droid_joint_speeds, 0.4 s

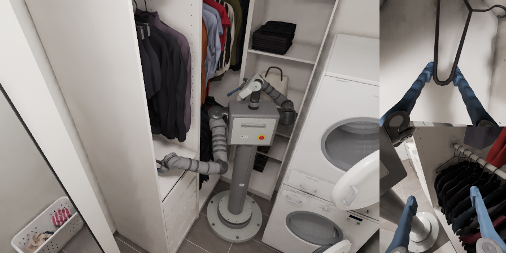R joints 65 23 -50 109 -92 95 -77, 354 79 1142, -47 73 -50, 79 60 13, 124. L joints -60 -8 119 102 -121 114 -49, -254 615 996, 47 44 -77, 88 -27 39, 39. Camera -1323 350 2230, 77 4 -63, 4 -100 -1

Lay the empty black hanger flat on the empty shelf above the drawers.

[0.00, 0.00, 0.00, 0.00, 0.00, 0.00, 0.00, 0.00, -0.06, 0.03, -0.18, 0.23, -0.55, 0.02, -0.34, 0.77]
